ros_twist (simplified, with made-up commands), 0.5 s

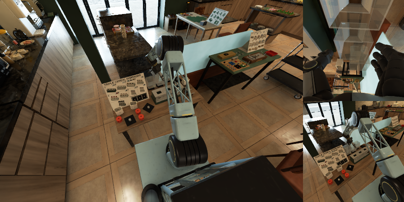R 889 -197 163, 4 -42 -91, 99 10 0, 121, tips 0 -74 176, 30 71 178, 0 71 178, -30 71 179. Base. Camera 11 181 938, 57 -18 -80, -30 -96 0

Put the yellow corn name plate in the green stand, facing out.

twist: {linear: {x: 0.000, y: -0.001, z: -0.078}, angular: {x: 0.00, y: 0.00, z: 0.00}}
gripper: {position: 0.122}
thumb: {thumb_x: 0.000, thumb_y: 0.000, thumb_z: 0.000}
index: {index_x: 0.000, index_y: 0.000, index_z: 0.000}
middle: {middle_x: 0.000, middle_y: 0.000, middle_z: 0.000}
ring: {ring_x: 0.000, ring_y: 0.000, ring_z: 0.000}
cmd_vel: {linear: {x: 0.000, y: 0.000}, angular: {z: 0.000}}
